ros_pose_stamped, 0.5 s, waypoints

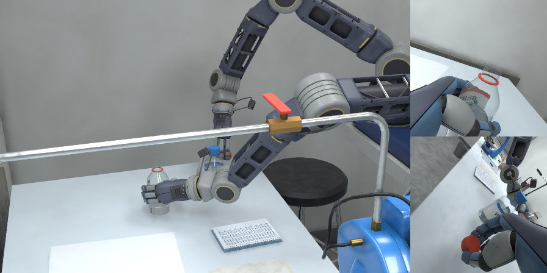R 657 -264 58, 0 -1 -100, 36 93 -1, 23, tips 12 20 105, 18 57 106, 3 55 105, -11 49 102. L 897 -98 66, 32 -89 -34, -94 -34 -1, 46, tips 13 -9 104, 18 -68 105, 4 -67 106, -10 -69 102. Camera 1086 1294 787, -21 -90 -38, -97 24 -2
right_pose: {position: {x: 0.6573, y: -0.2642, z: 0.0577}, orientation: {x: -0.185, y: -0.983, z: 0.004, w: 0.001}}
right_gripper: {position: 0.0227}
right_thumb: {thumb_x: 0.0123, thumb_y: 0.0205, thumb_z: 0.1045}
right_index: {index_x: 0.0181, index_y: 0.0567, index_z: 0.1060}
right_middle: {middle_x: 0.0033, middle_y: 0.0549, middle_z: 0.1054}
right_ring: {ring_x: -0.0108, ring_y: 0.0492, ring_z: 0.1020}
left_pose: {position: {x: 0.8967, y: -0.0976, z: 0.0657}, orientation: {x: 0.668, y: -0.471, z: 0.473, w: 0.329}}
left_gripper: {position: 0.0462}
left_thumb: {thumb_x: 0.0128, thumb_y: -0.0086, thumb_z: 0.1042}
left_index: {index_x: 0.0177, index_y: -0.0680, index_z: 0.1052}
left_middle: {middle_x: 0.0036, middle_y: -0.0666, middle_z: 0.1057}
left_ring: {ring_x: -0.0101, ring_y: -0.0685, ring_z: 0.1025}

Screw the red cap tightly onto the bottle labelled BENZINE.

right_pose: {position: {x: 0.7300, y: -0.2246, z: 0.1356}, orientation: {x: -0.169, y: -0.986, z: -0.001, w: 0.003}}
right_gripper: {position: 0.0074}
right_thumb: {thumb_x: 0.0142, thumb_y: 0.0345, thumb_z: 0.1006}
right_index: {index_x: 0.0171, index_y: 0.0466, index_z: 0.1030}
right_middle: {middle_x: 0.0033, middle_y: 0.0510, middle_z: 0.1034}
right_ring: {ring_x: -0.0108, ring_y: 0.0497, ring_z: 0.1020}
left_pose: {position: {x: 0.8966, y: -0.0977, z: 0.0656}, orientation: {x: 0.668, y: -0.471, z: 0.472, w: 0.329}}
left_gripper: {position: 0.0258}
left_thumb: {thumb_x: 0.0132, thumb_y: -0.0279, thumb_z: 0.1020}
left_index: {index_x: 0.0177, index_y: -0.0569, index_z: 0.1047}
left_middle: {middle_x: 0.0036, middle_y: -0.0614, middle_z: 0.1042}
left_ring: {ring_x: -0.0102, ring_y: -0.0664, ring_z: 0.1017}
